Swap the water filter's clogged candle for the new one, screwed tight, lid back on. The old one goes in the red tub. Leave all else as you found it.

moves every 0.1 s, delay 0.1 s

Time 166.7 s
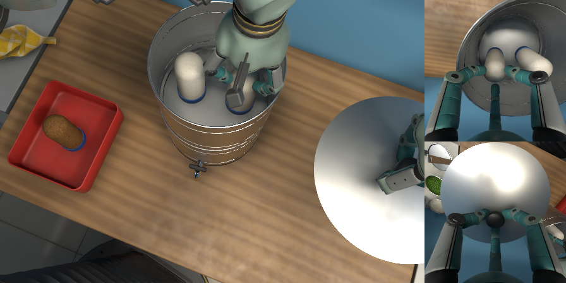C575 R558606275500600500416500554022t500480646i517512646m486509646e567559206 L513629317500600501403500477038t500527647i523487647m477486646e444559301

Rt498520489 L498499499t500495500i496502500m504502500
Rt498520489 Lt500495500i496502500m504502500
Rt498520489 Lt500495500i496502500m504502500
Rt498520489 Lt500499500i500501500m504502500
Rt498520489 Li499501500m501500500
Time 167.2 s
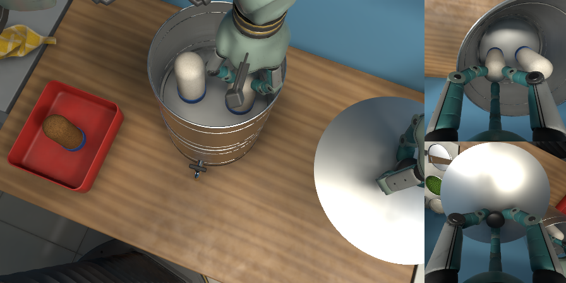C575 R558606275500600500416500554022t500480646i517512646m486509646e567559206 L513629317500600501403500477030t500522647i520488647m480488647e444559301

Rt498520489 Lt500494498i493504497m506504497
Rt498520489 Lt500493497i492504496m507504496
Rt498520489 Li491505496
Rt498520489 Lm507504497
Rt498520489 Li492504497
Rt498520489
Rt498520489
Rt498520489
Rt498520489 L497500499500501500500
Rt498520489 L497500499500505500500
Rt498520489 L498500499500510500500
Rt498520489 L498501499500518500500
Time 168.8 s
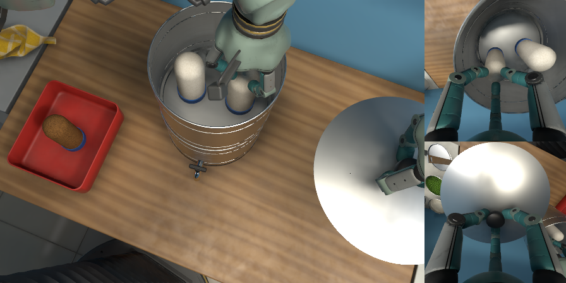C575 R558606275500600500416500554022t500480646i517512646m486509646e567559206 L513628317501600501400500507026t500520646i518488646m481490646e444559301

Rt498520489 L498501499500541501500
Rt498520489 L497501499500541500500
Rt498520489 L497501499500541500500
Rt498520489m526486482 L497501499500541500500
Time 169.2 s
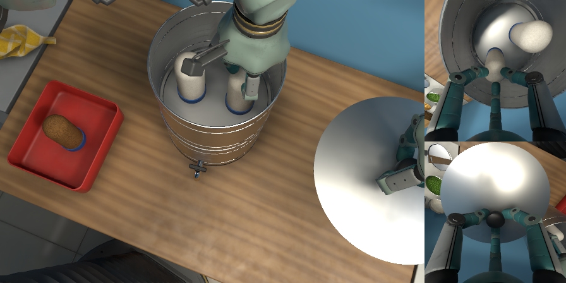C575 R558606275500600500416500554022t500480646i517512646m486509646e567559206 L513629317500600501415500553026t500520646i518488646m480490646e444558301

Rt498520489 L498501499500541500500
Rt498520489 L498501499500541500500
Rt498520489 L498501499500541500500
Rt498520489 L498501499500541500500
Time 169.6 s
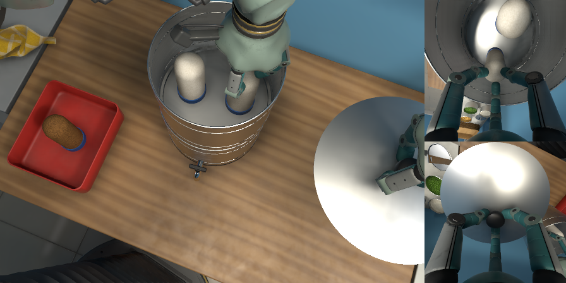C575 R558606275500600500416500554022t500480646i517511646m486509646e567559206 L513629317501600500451500587026t500520646i518488646m481490646e444558301

Rt498520489 L498501499500541500500
Rt498520489 L498501499500541500500
Rt498520489 L498501499500542500500
Rt498520489 L498501499500542500500
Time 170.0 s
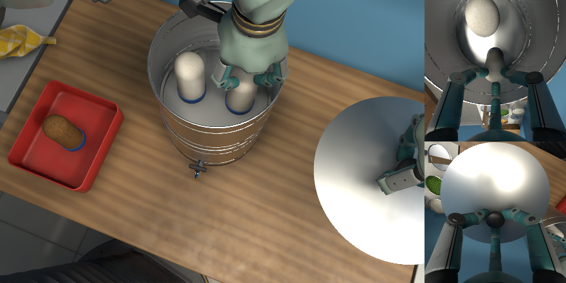C575 R558606275500600500416500554022t500480646i517511646m486509646e567559206 L513629317501600500499500600026t500520646i518488646m481490646e444558301

Rt498520489 L498501499500541500500
Rt498520489 L498501499500541500500
Rt498520489 L497501499500541500500
Rt498520489 L497501499500541500500
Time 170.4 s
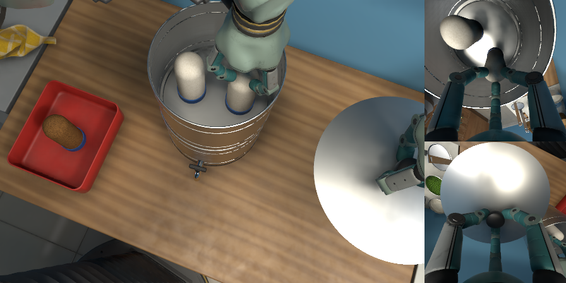C575 R558606275500600500416500554022t500480646i517511646m486509646e567559206 L513629317501600500548500588026t500520646i518488646m481490646e444558300

Rt498520489 L498502499500541500500
Rt498520489 L498501499500541500500
Rt498520489 L498501499500542500500
Rt498520489 L497501499500541500500
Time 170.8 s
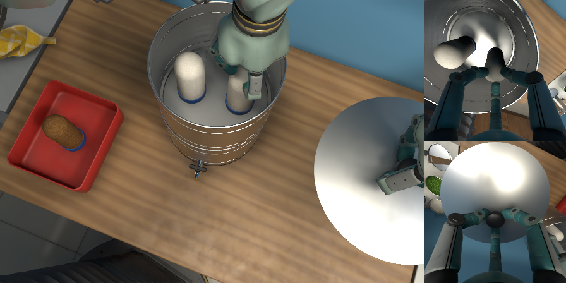C575 R558606275500600500416500554022t500480646i517511646m486509646e567559206 L513629317500600500584500554026t500520646i518488646m481490646e445558300

Rt498520489 L497501499500541500500
Rt498520489 L497501499500541500500
Rt498520489 L498501499500541500500
Rt498520489 L498501499500541500500
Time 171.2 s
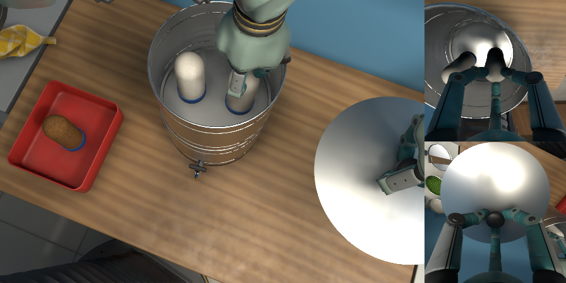C575 R558606275500600500416500554022t500480646i517511646m486509646e567559206 L513629317500600499600500506026t500520646i518488646m481491646e445557300

Rt498520489 L497501498500541500500
Rt498520489 L497501499500542500500
Rt498520489 L497501499500542500500
Rt498520489 L498501499500541500500
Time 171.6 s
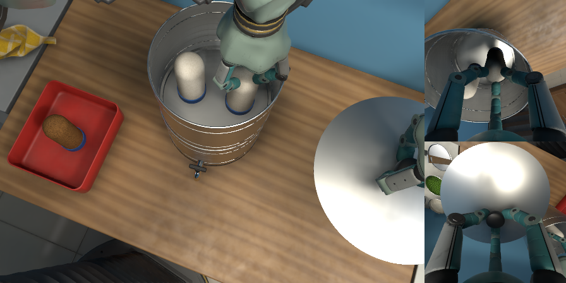C575 R558606275500600500416500554022t500480646i517511646m486509646e567559206 L513629317500600500587500452026t500520646i518489646m481491646e445557300

Rt498520489 L497501499500541500500
Rt498520489 L497501499500541500500
Rt498520489 L497501499500541500500
Rt498520489 L497501499500541500500
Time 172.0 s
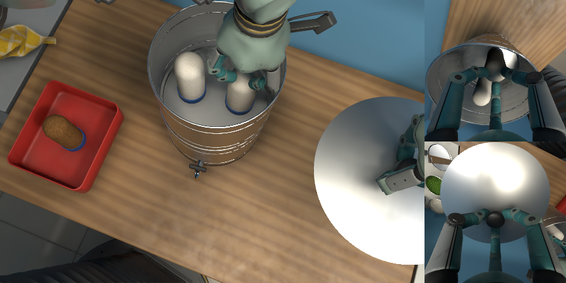C575 R558606275500600500416500554022t500480646i517511646m486509646e567559206 L513629317500600500553500415026t500520646i518489646m481491646e445557300

Rt498520489 L497501499500541500500
Rt498520489 L497501499500541500500
Rt498520489 L497501499500541500500
Rt498520489 L497502499500538500500
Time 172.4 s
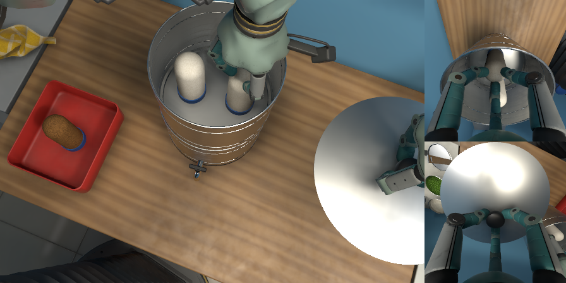C575 R558606275500600500416500554022t500480646i517511646m486509646e567559206 L513629317500600500506500400026t500520646i518489646m481491646e445557300

Rt498520489 L497501499500534500500
Rt498520489 L497501499500526500500
Rt498520489m526486483 L497501499500519501500
Rt498520489 L497501499500511501500
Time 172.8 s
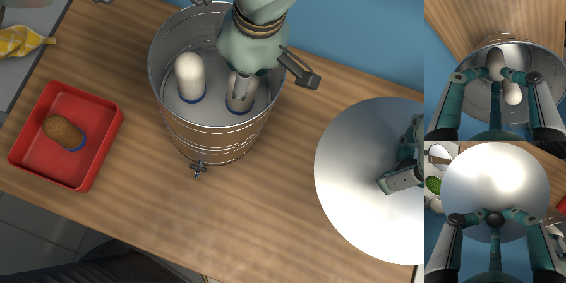C575 R558606275500600500416500554022t500480646i517511646m486509646e567559206 L513629317500600500471500404026t500520646i518488646m481490646e445557300

Rt498520489
Rt498521489
Rt498521489
Rt498520489
Rt498520489
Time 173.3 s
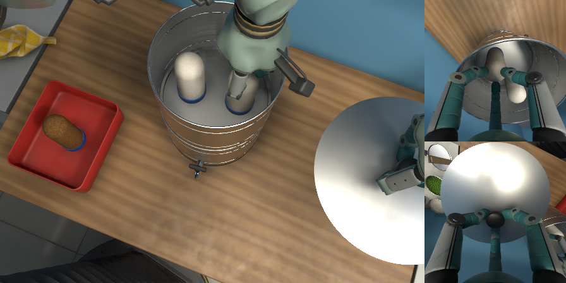C575 R558606275500600500416500554022t500480646i517511646m486509646e567559206 L513629317499600501462500408026t500520646i518488646m481490646e445557300

Rt498520489 L497497499t500498499i497503498m504501498
Rt498521489 L497493499t500503501i502500500m499498500
Rt498521489 L497488499500495500500t500507501i505498500m495496501
Rt498520489 L497485499500489499500i506497501
Rt498520489 L498488499500484499500
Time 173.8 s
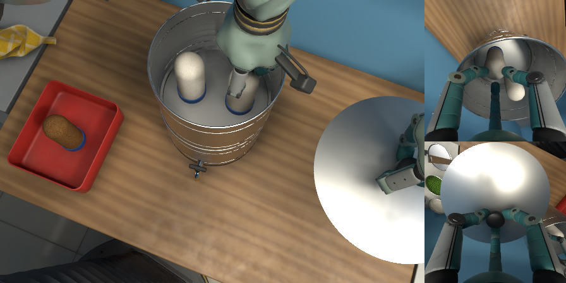C575 R558606276500600500416500554022t500480646i517511646m486509646e567559206 L513626317499600501465500406031t500524646i520488646m480488646e445556299

Rt498520489 L498493499500480500500t500502500
Rt498521489 L498498499500472500500
Rt498521489 L498499499500463500500
Rt498520489 L498499499500454500500
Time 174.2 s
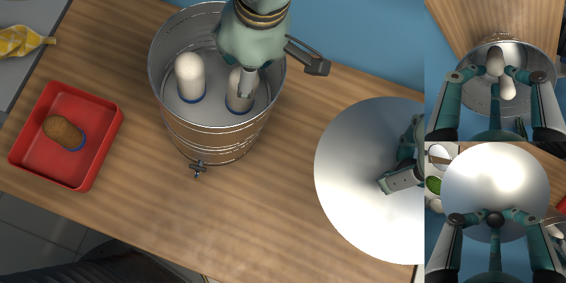C575 R558606275500600500416500554022t500480646i517511646m486509646e567559206 L513624317499600500492500400037t500527647i523487646m477487647e445554299

Rt498520489 L497499499500447500500
Rt498520489 L497498498500443500500
Rt498521489 L498499499500442499500
Rt498521489 L498499499500442499500
